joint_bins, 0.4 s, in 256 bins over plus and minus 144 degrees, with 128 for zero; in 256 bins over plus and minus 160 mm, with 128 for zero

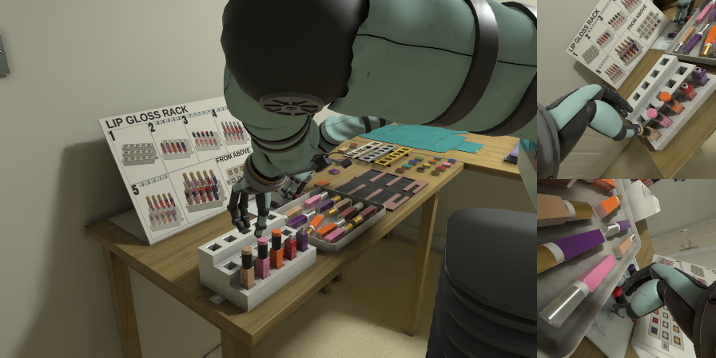R joints 49 64 -60 83 109 -36 -59, 564 -292 20, 36 -11 -93, 30 95 1, 25, tips 13 21 105, 18 59 105, 3 59 105. L joints 99 62 -105 118 62 -50 88, 489 120 143, -1 0 -100, -90 44 1, 23, tips 12 -22 104, 17 -57 105, 3 -57 105. Torso joints 246. Base. Camera 224 652 466, 37 -85 -37, -92 -40 0

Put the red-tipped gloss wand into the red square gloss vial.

128 128 128 128 128 128 128 60 128 131 128 128 124 128 128 125 128 128 128 128 128 128 127 129 75 128 128 128 128 128 128 128 128 128 128 128 128 128
